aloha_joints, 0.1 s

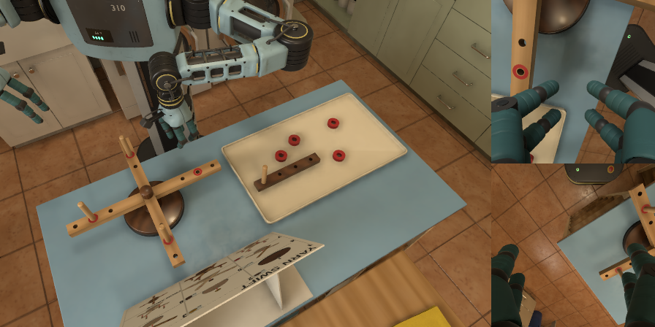R joints 93 43 -64 109 -78 115 160, 411 -157 1106, 0 0 -100, 0 100 0, 112, tips 19 -66 131, 19 66 131, -19 66 131, -19 -66 131. L joints 87 65 -86 136 89 -92 117, 341 193 955, 2 0 -100, -70 -71 -1, 28, tips 19 22 130, 19 -23 131, -19 -22 131, -19 22 131. Torso joints 683. Base. Camera 903 401 1689, -55 -3 -83, -6 100 1
[1.525, 1.129, -1.502, 2.382, 1.558, -1.602, 2.045, 0.25, 0.019, 0.022, 0.130, 0.019, -0.023, 0.131, -0.019, -0.022, 0.131, -0.019, 0.022, 0.131, 1.615, 0.748, -1.119, 1.910, -1.365, 2.010, 2.787, 1.00, 0.019, -0.066, 0.131, 0.019, 0.066, 0.131, -0.019, 0.066, 0.131, -0.019, -0.066, 0.131, 0.683, 0.000, 0.000, 0.000]

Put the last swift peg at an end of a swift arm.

[1.516, 1.343, -1.479, 2.345, 1.580, -1.605, 1.794, 0.25, 0.019, 0.022, 0.130, 0.019, -0.022, 0.131, -0.019, -0.022, 0.131, -0.019, 0.021, 0.131, 1.616, 0.747, -1.120, 1.910, -1.366, 2.011, 2.787, 1.00, 0.019, -0.066, 0.131, 0.019, 0.066, 0.131, -0.019, 0.066, 0.131, -0.019, -0.066, 0.131, 0.683, 0.000, 0.000, 0.000]
